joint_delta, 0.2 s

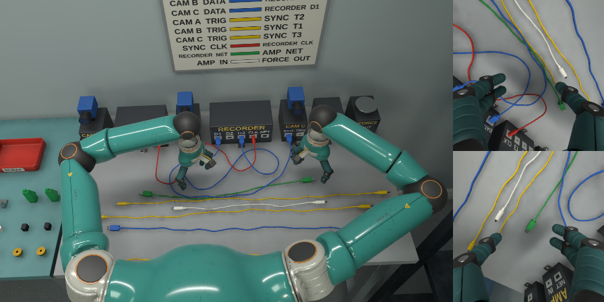R joints 90 92 -48 116 100 -94 8, 458 -324 877, 0 0 -100, 77 64 0, 81, tips 0 -54 146, 12 46 146, -12 43 145. L joints 114 45 -64 105 93 -100 45, 461 28 874, 0 0 -100, -76 65 0, 81, tips 0 54 146, 12 -45 145, -12 -45 146. Torso joints 348. Base. Camera -201 -72 1913, 58 0 -81, -4 -100 -3

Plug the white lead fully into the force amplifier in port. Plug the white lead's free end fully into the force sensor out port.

R484533504530511519590482t500508499i500487487m500488486 L489524506550506502609482t500491499i500513487m500512487 B500500500
